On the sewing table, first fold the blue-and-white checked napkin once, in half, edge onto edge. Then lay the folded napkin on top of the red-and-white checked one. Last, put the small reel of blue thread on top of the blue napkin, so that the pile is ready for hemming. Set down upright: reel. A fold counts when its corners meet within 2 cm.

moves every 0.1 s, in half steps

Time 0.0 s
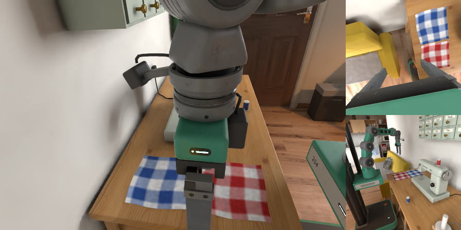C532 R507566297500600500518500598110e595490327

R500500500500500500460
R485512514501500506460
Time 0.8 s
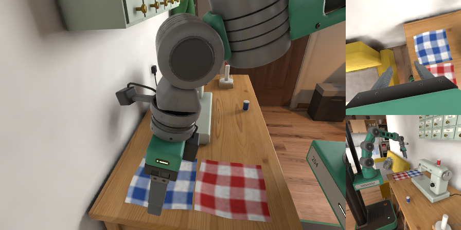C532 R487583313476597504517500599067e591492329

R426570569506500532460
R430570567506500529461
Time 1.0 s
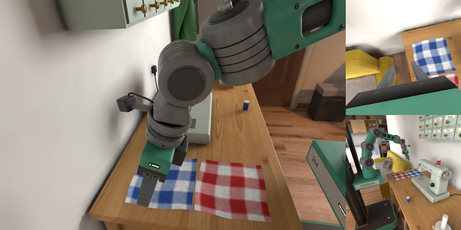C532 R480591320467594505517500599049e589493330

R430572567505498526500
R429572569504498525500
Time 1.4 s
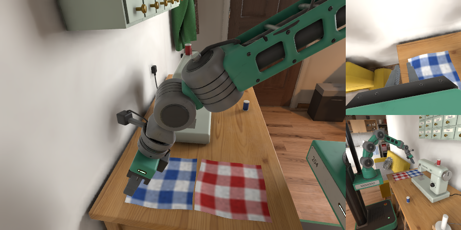C532 R466605334453588508515500599024e581499333

R442558554501500516500
R461540539502500511500
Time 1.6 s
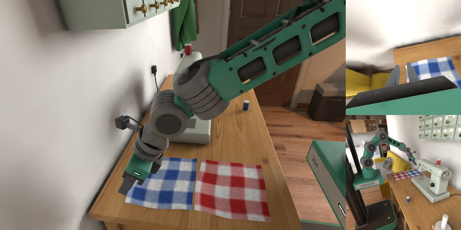C532 R460610339449586508516500599024e576503335

R480520520
hold
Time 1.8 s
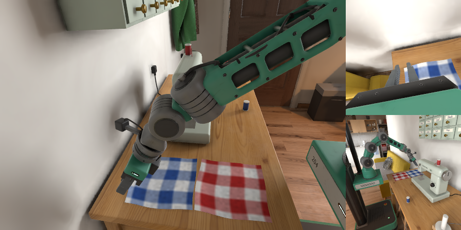C532 R459612340448585508515500599024e574505336

hold
R500506500
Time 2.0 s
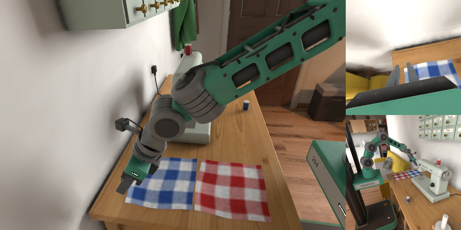C532 R459612340448585508515500599024e574505336

R493528502
R488554503
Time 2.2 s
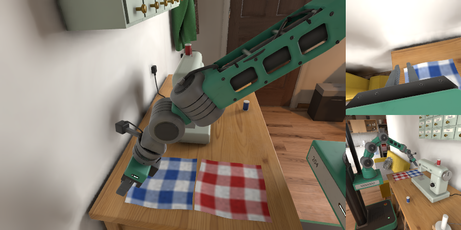C532 R458615340448585508515500599024e573506336

R486562505
R490554503
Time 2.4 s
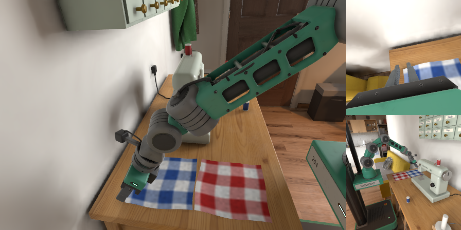C532 R457622341448585508516500599024e570510336

R494544501
R497538500
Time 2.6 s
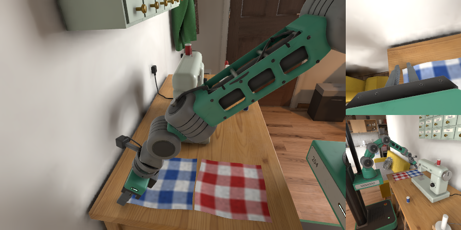C532 R457626341448585508516500599024e567512336

R500522500
hold
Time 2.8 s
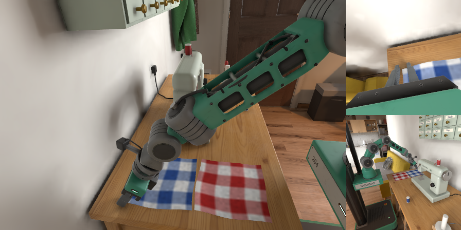C532 R456627341447584508515500599024e567514336

R503510500498500499476
hold
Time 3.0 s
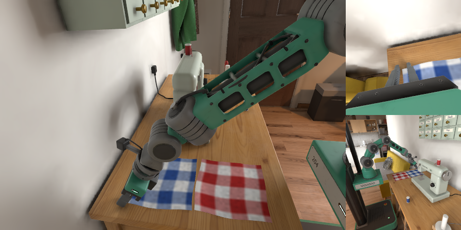C532 R456627341447584508516500599024e567513336

hold
hold
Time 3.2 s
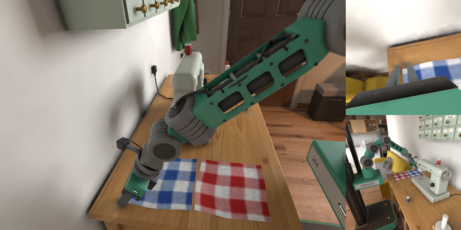C532 R456627341447584508516500599019e567513336

hold
hold
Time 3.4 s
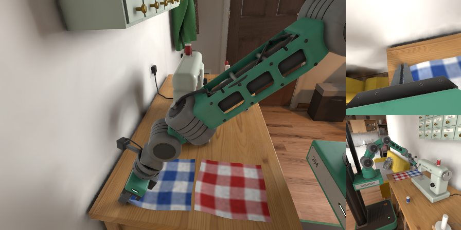C532 R456627341447584508516500599002e567513336

hold
hold
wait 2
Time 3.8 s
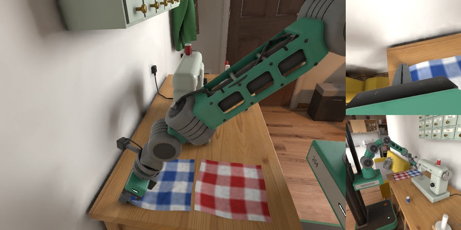C532 R456627341447584508516500599001e567513336

R516486515500500497500
R532462534
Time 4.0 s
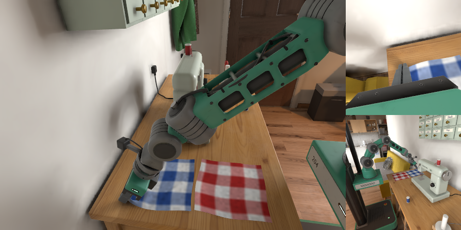C532 R457626342448585508516500599001e567513337

R540434550500502497500
R544426558499504494500
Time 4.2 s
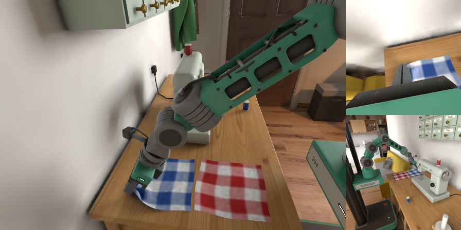C532 R460622345448585508516500599001e572508339

R545432566
R543446577499504494500
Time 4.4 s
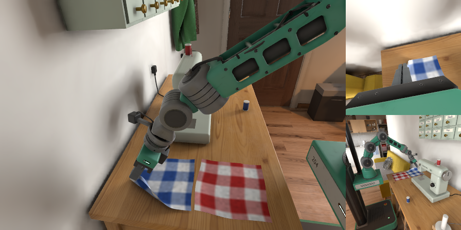C532 R464615351449586509517500599001e577503341

R534484588
R519520592500504497500
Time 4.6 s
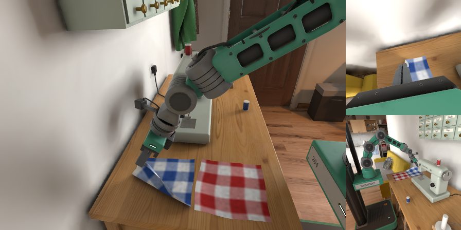C532 R469610361450586509518500598001e580500344

R511542586501504498500
R504538568502504501500
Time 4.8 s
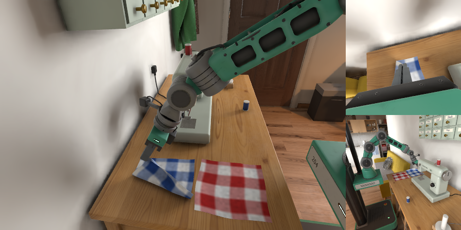C532 R470614370451587509519500598001e579502348

R503524540
R502510514
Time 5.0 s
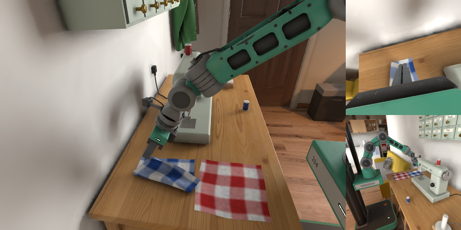C532 R471617375451587510520500598001e578504350

hold
hold
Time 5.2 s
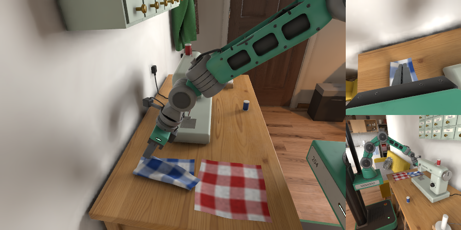C532 R471617375451586510520500598001e578504350

hold
R487510518
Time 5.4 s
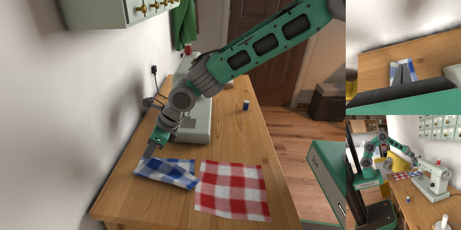C532 R471617375451586510520500598001e578504350

R473520537
R463528547
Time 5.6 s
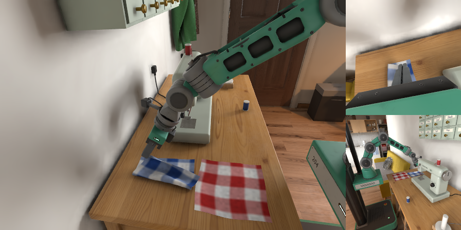C532 R469618377451587510520500598001e575506352

R464526545
R468526533
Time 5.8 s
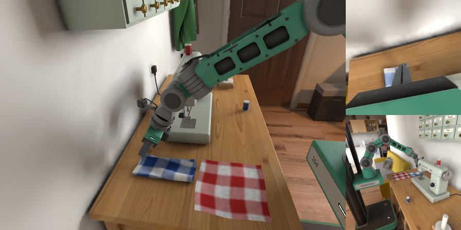C532 R464622383451587510520500598001e572510355

R473528520500500500514
R484520508
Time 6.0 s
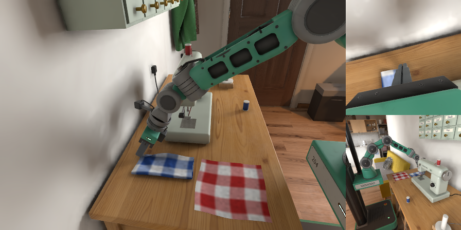C532 R461625385451587510520500598001e569514356

hold
hold
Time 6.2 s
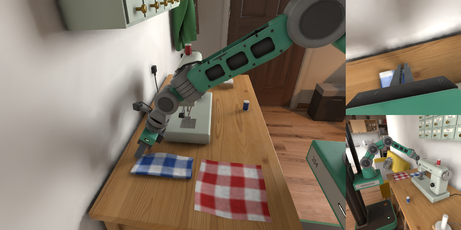C532 R461626386451587510520500598012e568515357

R500500500
hold
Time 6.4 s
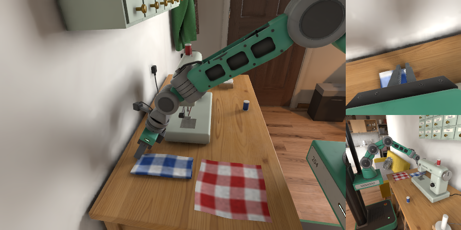C532 R461626386451587510520500598015e568515357

R500496500
R504472498
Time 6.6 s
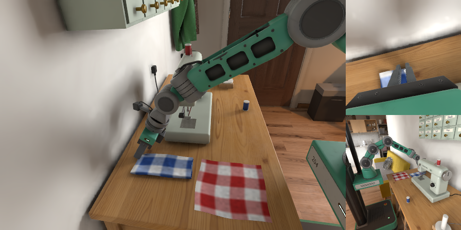C532 R461625386451587510520500598015e568515356

R510446490500500500506
R531440468500498503500
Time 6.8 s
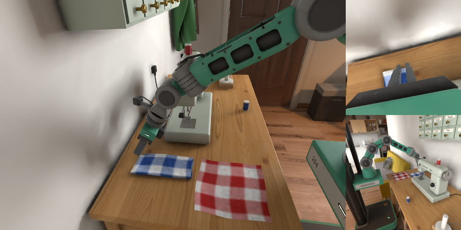C532 R462619384451587510520500598015e570512356

R555454443500494503500
R569470427500492500500
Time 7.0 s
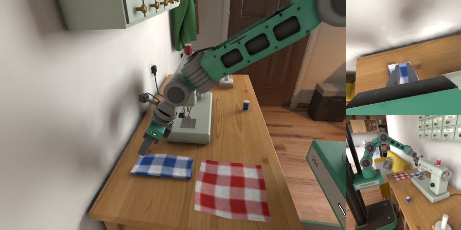C532 R467616380450586510519500598021e576506353

R574480421500492500500
R578486419500494500500
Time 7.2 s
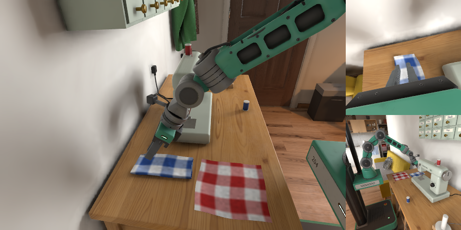C532 R474613372449586509516500599021e582500349

R579488417499494502500
R578488419499492502500
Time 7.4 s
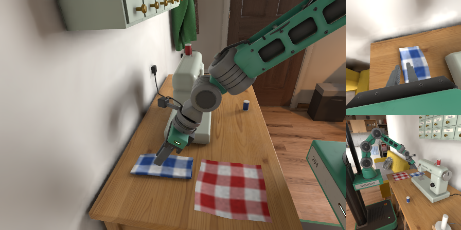C532 R484612362448585507514500599021e589496345

R577488420500492500500
R573488425500494500500
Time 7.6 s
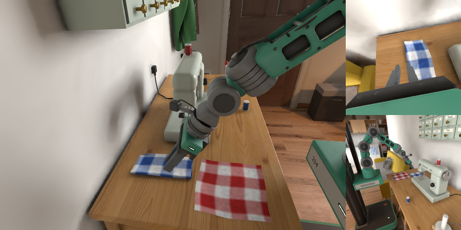C532 R492610354447585506511500599021e596492342

R563490435500494500500
R537496460
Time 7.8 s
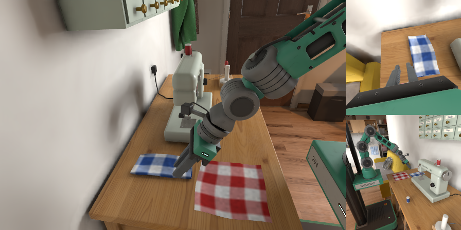C532 R498609348447584505509500600021e602490340

R515498484
hold
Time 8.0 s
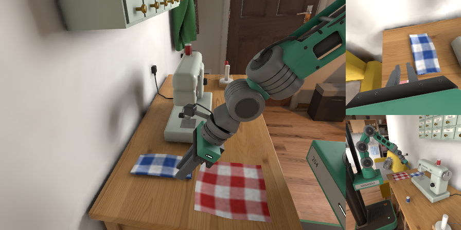C532 R498609347447585505509500600021e604490340

R500500500
hold
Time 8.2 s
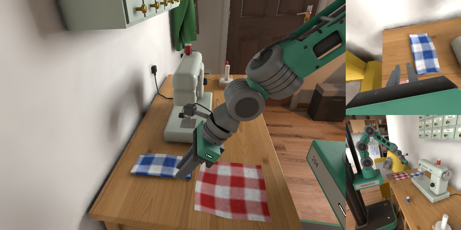C532 R498609347447585505509500600021e604489340

R503512510500502497506
R511532526499504492500
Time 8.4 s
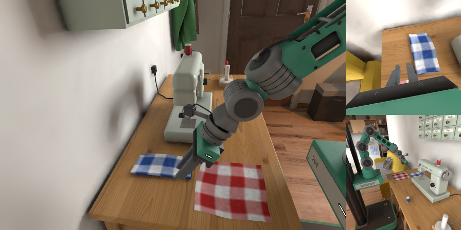C532 R499610348448585505509500600021e603490340

R519550542498504486500
R521558548498506486500
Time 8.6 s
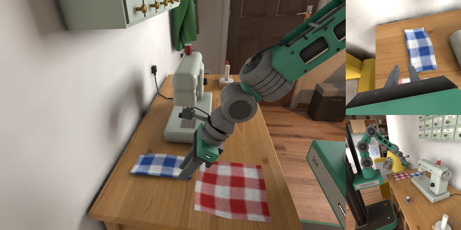C532 R501616353453588505511500599027e600491341

R518552543498506489500
R515546531499504492500
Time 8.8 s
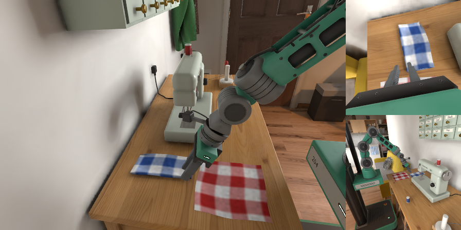C532 R503621357456590506513500599027e597493343

R507538518499502494500
R504532508
